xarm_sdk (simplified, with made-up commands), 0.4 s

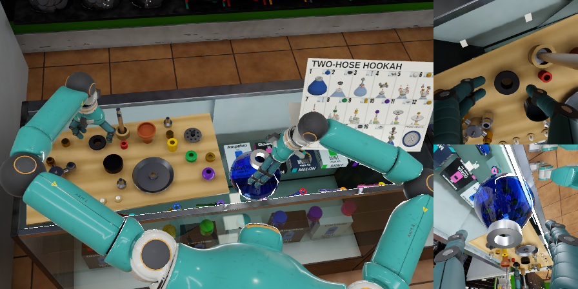R 404 37 124, 4 39 -92, -100 8 -1, 126, tips 0 -75 146, 12 74 147, -12 74 146. L 395 539 58, 0 0 -100, 0 -100 0, 68, tips 0 43 146, 12 -42 146, -12 -42 146. Base. Camera -257 95 1190, 54 6 -84, 22 -97 7
right.set_servo_cartesian([403.6, 36.7, 124.3, -179.5, 23.2, -94.5])
right.set_gripper_position(850)
right.move_thumb(0.0, -75.2, 145.8)
right.move_index(11.5, 74.2, 146.6)
right.move_middle(-11.5, 74.4, 146.3)
left.set_servo_cartesian([394.5, 539.3, 57.6, -179.8, -0.2, -0.1])
left.set_gripper_position(461)
left.move_thumb(0.0, 43.4, 145.8)
left.move_index(11.5, -42.1, 146.5)
left.move_middle(-11.5, -42.1, 146.5)
base.move(0.0, 0.0, 0.0)

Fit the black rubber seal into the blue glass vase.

right.set_servo_cartesian([405.0, 34.7, 108.8, -179.0, 36.6, -93.9])
right.move_thumb(0.0, -75.0, 145.3)
right.move_index(11.5, 74.1, 146.6)
right.move_middle(-11.5, 74.3, 146.4)
left.set_servo_cartesian([394.6, 539.0, 57.7, -179.8, -0.1, -0.1])
left.set_gripper_position(463)
left.move_thumb(0.0, 43.8, 145.8)
left.move_index(11.5, -42.3, 146.7)
left.move_middle(-11.5, -42.3, 146.7)
base.move(-0.2, 0.0, 0.0)
